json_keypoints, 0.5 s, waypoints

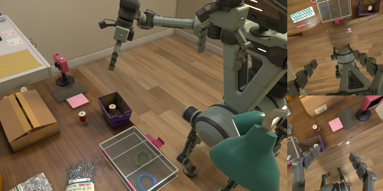R 591 -319 170, 35 -6 -93, -59 -78 -18, 97. L 473 91 331, 0 0 -100, 0 -100 0, 116. Camera 1009 451 680, -47 -63 -62, -80 60 0
{"right": {"points": [548.7, -312.1, 282.1, 625.6, -272.9, 180.3, 556.1, -364.8, 159.7]}, "left": {"points": [472.6, 91.0, 450.7, 472.5, 23.0, 330.6, 472.6, 159.0, 330.7]}}

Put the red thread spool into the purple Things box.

{"right": {"points": [718.9, -220.0, 266.4, 772.6, -220.4, 152.0, 712.4, -271.8, 151.4]}, "left": {"points": [472.5, 91.1, 451.8, 472.5, 23.0, 331.8, 472.5, 159.0, 331.7]}}
